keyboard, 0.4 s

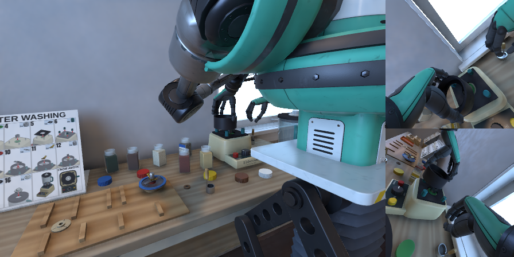R 305 193 942, -26 96 2, -96 -26 6, 10, tips 15 35 124, 21 59 125, 4 60 125, -12 60 122, -27 62 109. L 147 157 845, -3 100 -3, 39 -1 -92, 96, tips 15 12 123, 21 -101 125, 4 -102 125, -12 -98 122, -27 -95 107. Base. Camera 343, -1 24 97, 100 3 0

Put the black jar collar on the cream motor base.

L> d21 f1 w19 e1 x13 middle 1 -1 0
